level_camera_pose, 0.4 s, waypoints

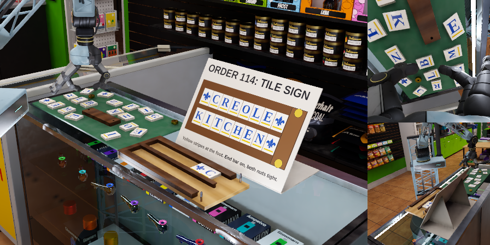R -364 598 1732, -4 100 -3, -93 -4 -36, 45, tips 0 -35 158, 30 124 157, 0 33 160, -30 122 159. Camera 678, 0 39 92, 100 -1 0
R409649683496600497407496464045t500500500i500500500m500500500r500500500

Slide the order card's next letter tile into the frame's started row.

R388657709499600499418498443045r500504496
